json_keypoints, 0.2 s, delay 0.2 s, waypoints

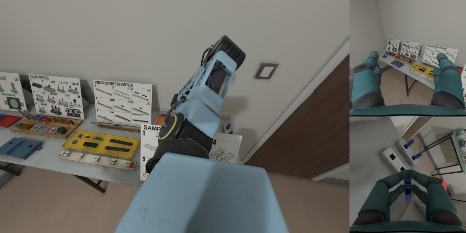R -35 -582 128, -77 -5 -64, -55 56 62, 0, tips 19 -3 130, 19 6 131, -19 13 131, -19 -12 131. L 454 140 517, 62 -78 -7, -78 -62 -6, 112, tips 19 66 131, 19 -66 131, -19 -66 131, -19 66 131. Base. Head -80 44. Camera 65 -82 640, 13 -71 -70, -98 -18 0
{"right": {"points": [57.7, -575.4, 204.7, -29.2, -587.3, 122.2, -40.2, -576.2, 134.6], "thumb": [18.6, -3.3, 130.1], "index": [18.6, 6.4, 130.6], "middle": [-18.6, 12.6, 130.7], "ring": [-18.6, -12.1, 130.6]}, "left": {"points": [378.9, 233.0, 525.6, 402.3, 98.8, 512.6, 505.2, 180.5, 520.8], "thumb": [18.6, 66.1, 131.1], "index": [18.6, -66.1, 131.0], "middle": [-18.6, -66.1, 131.0], "ring": [-18.6, 66.1, 131.0]}, "base": [0.0, 0.0, 0.000], "head": [-1.394, 0.769]}

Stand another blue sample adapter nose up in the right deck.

{"right": {"points": [5.2, -575.8, 199.8, -102.4, -592.7, 148.3, -105.4, -573.3, 152.2], "thumb": [18.6, 14.6, 119.2], "index": [18.6, -22.4, 110.8], "middle": [-18.6, -18.1, 112.7], "ring": [-18.6, 18.5, 112.7]}, "left": {"points": [377.6, 232.7, 525.2, 402.3, 98.6, 512.9, 504.5, 181.4, 520.8], "thumb": [18.6, 66.1, 131.0], "ring": [-18.6, 66.2, 131.0]}, "base": [0.6, -0.2, 0.000]}
